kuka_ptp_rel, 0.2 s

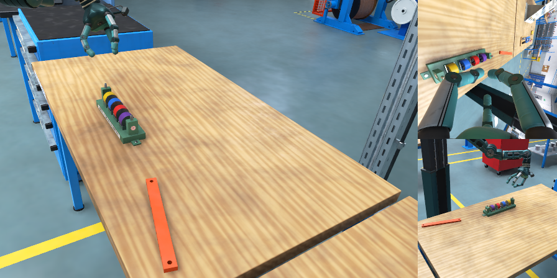R joints -26 48 49 -30 -92 160, 560 84 211, -26 -74 -61, -75 -25 62, 43, tips 0 -16 152, 9 5 153, -55 32 152. Torso joints 816. Base. Camera -137 -728 551, 72 45 -54, 56 -82 6

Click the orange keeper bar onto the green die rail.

PTP_REL {A1 3.73, A2 -4.80, A3 8.36, A4 2.85, A5 -1.36, A6 -3.30}
